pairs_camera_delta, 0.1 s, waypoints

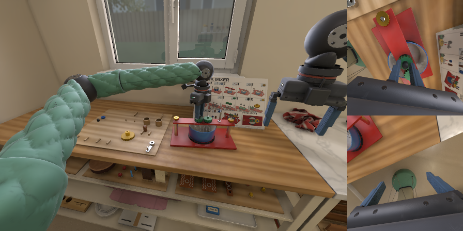R 321 27 371, 0 88 47, 93 17 -33, 110. L 126 -4 677, 1 88 47, 67 -36 65, 24. Base. Camera 462, 0 -88 -48

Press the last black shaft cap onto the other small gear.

R: position x=+1 y=+0 z=+1 rotation rx=+0.0 ry=+0.0 rz=+0.0 | L: position x=+0 y=-7 z=-4 rotation rx=-0.2 ry=-0.7 rz=-0.2 grip=+4 | base forward=-1 left=+0 turn_left=+0.0
